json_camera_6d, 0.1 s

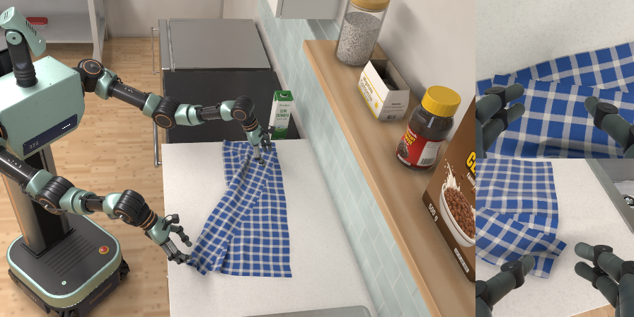R -157 281 1445, 66 63 42, -4 58 -81, 42, tips 0 -30 145, 12 29 147, -12 29 146. L 106 -11 1816, 37 71 60, -23 69 -68, 64, tips 0 41 146, 12 -40 146, -12 -40 146. Camera 2194, 9 -73 -68
{"right": {"position": [-0.157, 0.281, 1.445], "rotation": [0.754, -0.517, -0.407, -0.038, 0.583, -0.812], "gripper": 0.042, "thumb": [0.000, -0.030, 0.145], "index": [0.012, 0.029, 0.147], "middle": [-0.012, 0.029, 0.146]}, "left": {"position": [0.106, -0.011, 1.816], "rotation": [0.899, -0.122, -0.421, -0.226, 0.693, -0.684], "gripper": 0.064, "thumb": [0.000, 0.041, 0.146], "index": [0.012, -0.040, 0.146], "middle": [-0.012, -0.040, 0.146]}}

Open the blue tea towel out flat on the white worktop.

{"right": {"position": [-0.160, 0.281, 1.442], "rotation": [0.766, -0.502, -0.401, -0.045, 0.582, -0.812], "gripper": 0.042, "thumb": [0.000, -0.030, 0.145], "index": [0.012, 0.029, 0.146], "middle": [-0.012, 0.029, 0.146]}, "left": {"position": [0.111, -0.024, 1.828], "rotation": [0.908, -0.130, -0.398, -0.201, 0.697, -0.688], "gripper": 0.056, "thumb": [0.000, 0.037, 0.146], "index": [0.012, -0.035, 0.146], "middle": [-0.012, -0.035, 0.146]}}
